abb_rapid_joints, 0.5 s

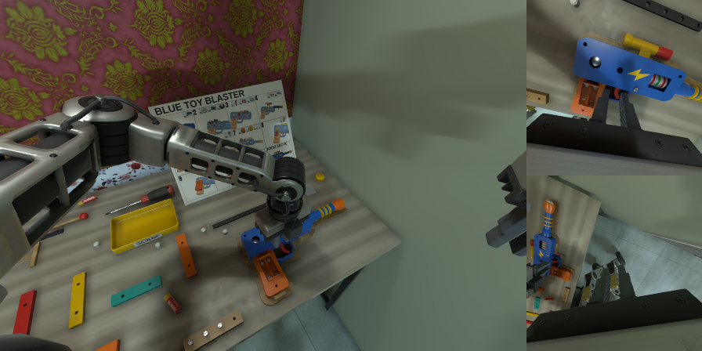R joints -19 126 23 130 -63 69 -117, 322 -269 287, 0 0 -100, -26 -97 0, 15. L joints 80 19 -106 100 -103 73 -52, 379 30 72, 1 0 -100, 69 -72 0, 19. Torso joints 470. Base. Head 12 45. Camera 119 17 545, 69 15 -71, 21 -98 0
T_ROB_R: MoveAbsJ [-18.7,125.8,22.9,129.7,-62.8,69.5,-117.1], vmax, fine, tool0;
T_ROB_R: g_MoveTo 15.3;
T_ROB_L: MoveAbsJ [80.3,19.1,-106.2,100.4,-103.3,72.8,-51.7], vmax, fine, tool0;
T_ROB_L: g_MoveTo 19.2;
Set_torso [469.9];
Set_base [0.0,0.0,0.0];
Set_head [12.1,45.0];

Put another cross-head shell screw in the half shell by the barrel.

T_ROB_L: MoveAbsJ [78.6,23.7,-106.0,110.1,-107.4,74.9,-24.8], vmax, fine, tool0;
